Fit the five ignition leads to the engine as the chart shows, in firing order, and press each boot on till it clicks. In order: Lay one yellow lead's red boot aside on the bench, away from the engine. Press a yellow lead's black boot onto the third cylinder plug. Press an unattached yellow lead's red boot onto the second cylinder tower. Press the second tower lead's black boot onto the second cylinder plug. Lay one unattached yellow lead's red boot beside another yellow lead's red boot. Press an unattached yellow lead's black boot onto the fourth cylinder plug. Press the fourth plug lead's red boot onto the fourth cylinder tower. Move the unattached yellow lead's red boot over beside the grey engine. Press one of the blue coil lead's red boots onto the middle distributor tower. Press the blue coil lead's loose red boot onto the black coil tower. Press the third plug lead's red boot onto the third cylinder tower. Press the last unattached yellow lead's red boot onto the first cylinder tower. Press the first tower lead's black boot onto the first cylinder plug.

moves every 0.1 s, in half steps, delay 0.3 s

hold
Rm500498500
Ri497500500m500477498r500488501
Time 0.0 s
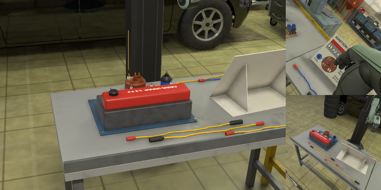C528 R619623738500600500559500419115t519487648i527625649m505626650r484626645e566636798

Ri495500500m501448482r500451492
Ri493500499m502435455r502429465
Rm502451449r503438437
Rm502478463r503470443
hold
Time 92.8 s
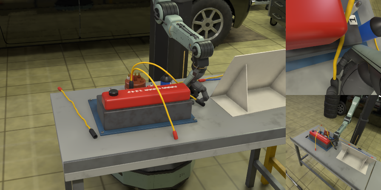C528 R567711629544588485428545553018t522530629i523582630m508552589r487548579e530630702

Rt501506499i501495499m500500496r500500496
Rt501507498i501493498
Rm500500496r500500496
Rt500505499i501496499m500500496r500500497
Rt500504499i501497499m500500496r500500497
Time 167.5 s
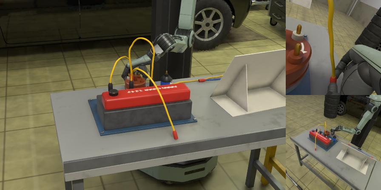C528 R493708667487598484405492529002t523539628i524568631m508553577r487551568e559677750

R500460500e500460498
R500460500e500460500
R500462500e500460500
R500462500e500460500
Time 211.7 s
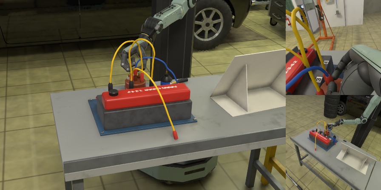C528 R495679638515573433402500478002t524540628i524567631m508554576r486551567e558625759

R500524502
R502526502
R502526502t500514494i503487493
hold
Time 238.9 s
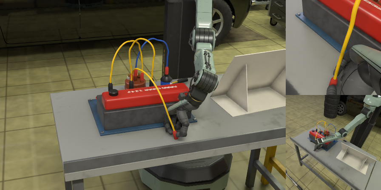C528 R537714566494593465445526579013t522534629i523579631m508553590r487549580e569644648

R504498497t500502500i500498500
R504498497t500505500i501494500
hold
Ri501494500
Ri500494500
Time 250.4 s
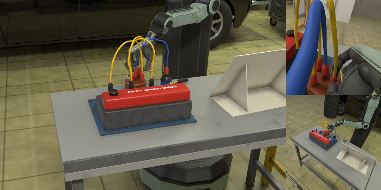C528 R499683645505591459401499487002t523539627i529567630m508554576r487552568e584627739

R502522500
R502520500502500498500t501514495i496488494
hold
R500502500502500500500
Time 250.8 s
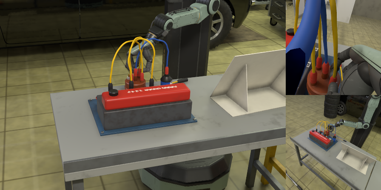C528 R499685645505591459401499487002t523540627i531567630m508554576r487552568e584627739

Ri503486492
hold
hold
hold
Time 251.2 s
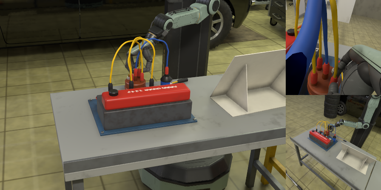C528 R499684645505591459401499486003t521540627i524569631m508554576r487552568e584628739

hold
R502504502
Rt502510496i502489493
R500504502502500498500t501503499i501496498
Rt500499500i501500500
Ri500501500
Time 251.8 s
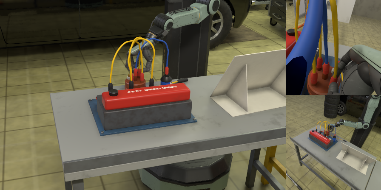C528 R500684645505591459401499486002t521540627i524569631m508554576r487552568e584627740

Rt500499500
Rt500499500i499501500
Rt500496500i499503500
Rt500493502i499507500m500499504r500499503
Rt500495501i499508499m500498508r500499506
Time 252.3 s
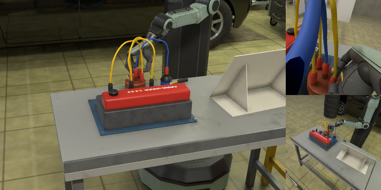C528 R500684645506591460401500486004t521539627i524570631m508554576r487552568e584627739

Rt501499501i500504499m500498509r500499506
Rt501502500m500499509r500499506
Rt501503500i500499500r500498505
Rm499500504r500498505
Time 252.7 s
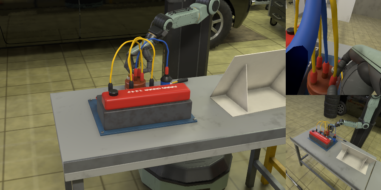C528 R500685645506591460401500486013t521533628i523576631m508553579r487551571e584627739

hold
hold
R500486500498500502500r500500501
R500472502
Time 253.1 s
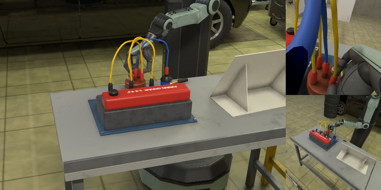C528 R500685645506591460401500486010t522535628i523577631m508552588r487549578e584627739

R500466508
R497462517t500498501i500502500
R489450529
R481442536501496504500t500498500i500502500
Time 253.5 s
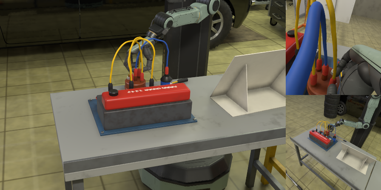C528 R500682645505591459401499486010t522536628i523577631m508552589r487549580e585627740

R469454531505482515500
R463472518511468524500
R458488506512462528500
R459500500512460530500
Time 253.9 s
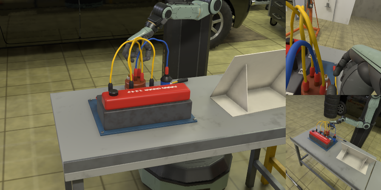C528 R497671651504591459401498485012t522534629i523579631m507552589r487549580e588627741

R462506495513462532500
R466510493513464532500
R467512490513464532500
R469512490513464532500
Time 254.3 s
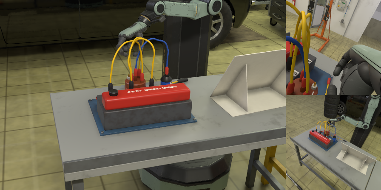C528 R488668654495594467411481458013t522534628i523579631m507552589r487549580e587627738

R469512490513464532500
R471512487513466532500
R474514485513466532500
R474516485511466535500
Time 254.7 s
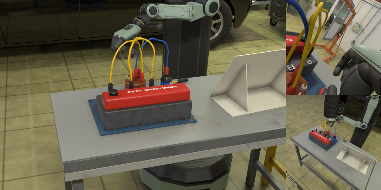C528 R480670652480594474433468433013t522534628i523579631m507552589r487549580e583628734

R473518487511466535500
R473518487513468532500
R474518485513468534500
R474518483511468535500
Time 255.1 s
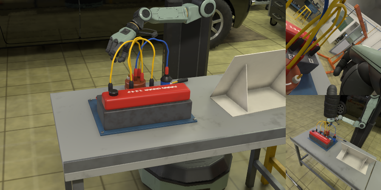C528 R473673649464590475462461416013t522534628i523579631m507552589r487549580e577628731

R474520483511468535500
R475520487511468535500
R475520489511470533500
R477518488510472531500
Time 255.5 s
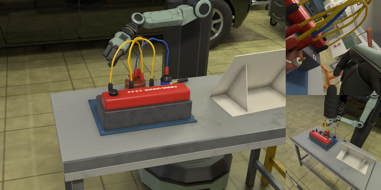C528 R467677645448581472494464407013t522534628i523579631m507552589r487549580e571628728

R479516488508474531500
R482516489508476529500
R482514489507476527500
R482514489507476527500
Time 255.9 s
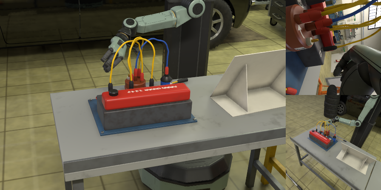C528 R461680642436569465523474406013t522534628i523579631m507552589r487549580e563627725

R486512493504484520500
R495504497502492508500
hold
hold
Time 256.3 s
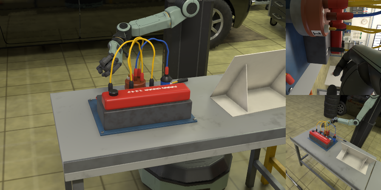C528 R456683639430556456545487412013t522534628i523579631m507552589r487549580e556626722

R500500500
R500506500
R500518500e502516500
R500532500e502534500
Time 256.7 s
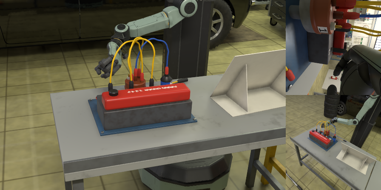C528 R456684639429554454548489413013t522534628i523579631m507552589r487549580e554626722

R500544500e500542500
R500550500e498540498
R500548500e498540498
R500542500e500540500
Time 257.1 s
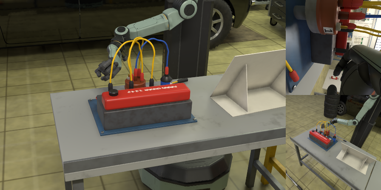C528 R456688639430554454548489413013t522534628i523579631m507552589r487549580e554629722

R500538500e502540500
R500538500e502542502
R500536500e504544501
R500526500e507542503
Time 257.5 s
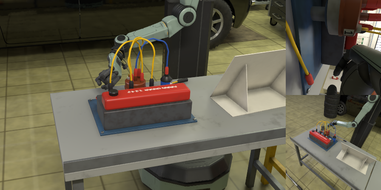C528 R456698639430554454548489413013t522534628i523579631m507552589r487549580e554638721

R500514500
hold
hold
hold
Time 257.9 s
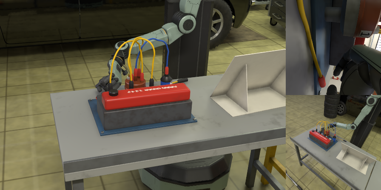C528 R456706639429554454548489413013t522534628i523579631m507552589r487549580e554647722

hold
R498516498500498500500
R496532499500496500500
R498532498500496500500
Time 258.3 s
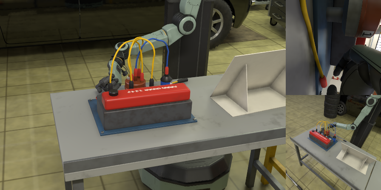C528 R456706639429554454548489413013t522534628i523579631m507552589r487549580e554648722

R500522500
R500510500
R500504500
hold
